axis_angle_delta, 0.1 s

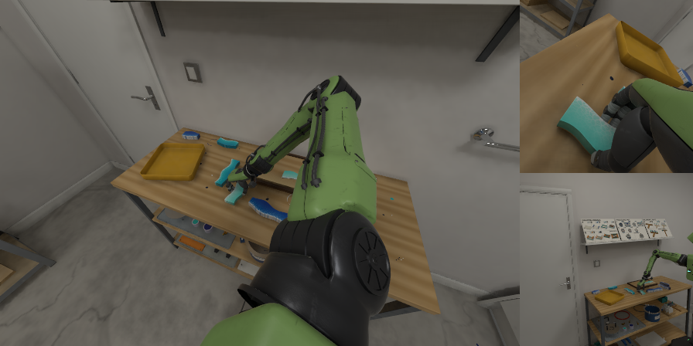R 428 -414 865, 0 1 -100, 98 18 0, 38, tips 15 21 124, 24 74 125, 6 74 125, -10 43 56. Base. Head -57 46. Camera 94 -69 1465, 38 -59 -72, -84 -54 0

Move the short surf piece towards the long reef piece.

position: -0.1 0.1 0.0; gripper: 2.6; thumb: 0.0 -0.1 0.0; index: 0.0 0.1 0.0; middle: 0.0 0.1 0.0; ring: 0.0 -0.1 0.1
base: 0.0 0.0 0.0
